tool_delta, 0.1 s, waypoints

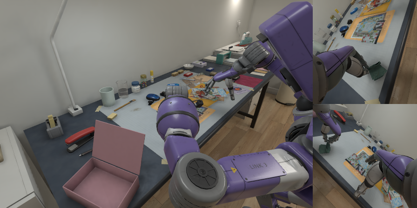R 280 364 681, 1 100 0, -87 1 50, 96, tips 15 -12 123, 21 106 124, 4 106 125, -13 107 122. L 65 468 543, 3 98 -22, 11 -22 -97, 0, tips 15 -41 124, 21 -55 125, 4 -55 125, -13 -55 121. Camera 526, -2 51 86, 100 4 0

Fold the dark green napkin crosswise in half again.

R500501500500500499500t500500500i500500500m499499500r500500500 L498495497492501494501t501497499i500503499m500500500r500500500
